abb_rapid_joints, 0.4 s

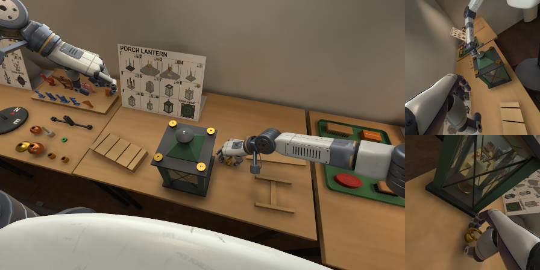R joints 68 28 -109 87 90 -27 -31, 472 -11 776, 0 0 -100, 12 99 0, 42, tips 15 18 124, 23 75 126, 6 75 125, -10 40 66, -21 39 60. L joints 79 87 -71 103 123 -80 -61, 426 394 1103, 0 0 -100, -25 97 0, 37, tips 15 -11 113, 15 -82 113, 6 -43 74, -10 -40 66, -22 -39 60. Torso joints 751. Base. Head 14 55. Camera 120 17 1452, 56 14 -82, 24 -97 0
T_ROB_R: MoveAbsJ [68.1,28.0,-108.9,87.5,90.2,-26.5,-30.9], vmax, fine, tool0;
T_ROB_R: g_MoveTo 41.7;
T_ROB_R: Set_thumb [15.3,18.5,124.1];
T_ROB_R: Set_index [23.4,75.4,125.8];
T_ROB_R: Set_middle [6.2,74.9,124.9];
T_ROB_R: Set_ring [-9.9,40.2,66.5];
T_ROB_R: Set_little [-20.8,39.3,59.8];
T_ROB_L: MoveAbsJ [78.9,87.5,-70.5,103.0,123.4,-79.7,-60.8], vmax, fine, tool0;
T_ROB_L: g_MoveTo 36.5;
T_ROB_L: Set_thumb [15.3,-11.2,112.5];
T_ROB_L: Set_index [15.1,-82.0,113.0];
T_ROB_L: Set_middle [6.4,-43.5,73.7];
T_ROB_L: Set_ring [-9.6,-40.4,66.0];
T_ROB_L: Set_little [-21.6,-39.2,59.6];
Set_torso [751.5];
Set_base [0.0,0.0,0.0];
Set_head [13.7,55.1];

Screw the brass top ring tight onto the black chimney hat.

T_ROB_R: MoveAbsJ [68.1,28.0,-108.9,87.5,90.1,-26.5,-30.8], vmax, fine, tool0;
T_ROB_R: g_MoveTo 17.8;
T_ROB_R: Set_thumb [15.3,30.5,124.1];
T_ROB_R: Set_index [23.4,62.4,124.8];
T_ROB_R: Set_middle [6.1,63.9,124.9];
T_ROB_R: Set_ring [-9.9,40.2,65.7];
T_ROB_R: Set_little [-21.2,39.4,59.2];
T_ROB_L: g_MoveTo 36.6;
T_ROB_L: Set_thumb [15.6,-11.3,112.4];
T_ROB_L: Set_index [15.1,-82.1,113.0];
T_ROB_L: Set_middle [6.4,-43.4,73.1];
T_ROB_L: Set_ring [-9.6,-40.4,65.8];
T_ROB_L: Set_little [-21.4,-39.3,59.2];
Set_base [0.0,0.1,0.0];
